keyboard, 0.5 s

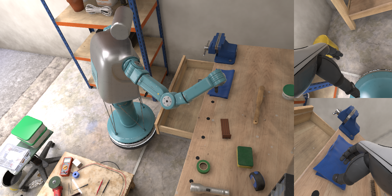R 234 1023 881, 1 100 3, 45 -3 89, 43, tips 15 18 124, 21 76 125, 4 76 125. L -209 1424 1231, -26 96 -11, -88 -29 -38, 96, tips 15 12 123, 21 -106 124, 4 -106 125. Camera 1960, -13 76 64, 98 17 0

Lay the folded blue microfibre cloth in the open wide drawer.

R> a1 f1 s4 q4 x1
